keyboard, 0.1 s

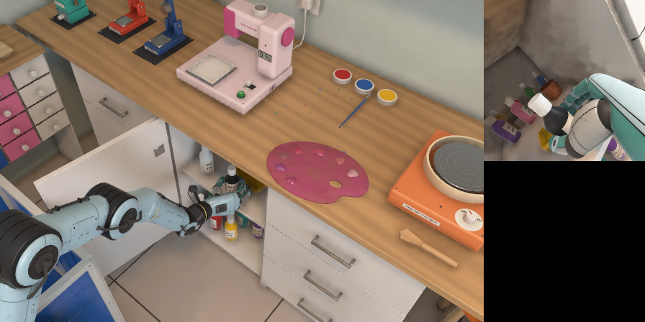R -32 1286 1008, 15 29 94, 99 0 -16, 47, tips 18 21 149, 25 85 150, 5 86 149, -15 83 145, -33 85 130. Camera 1365, 0 76 65, 100 0 0

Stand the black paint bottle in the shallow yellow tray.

> r1 x17 thumb 1 6 -2 index 0 -3 0 middle 0 -2 -1
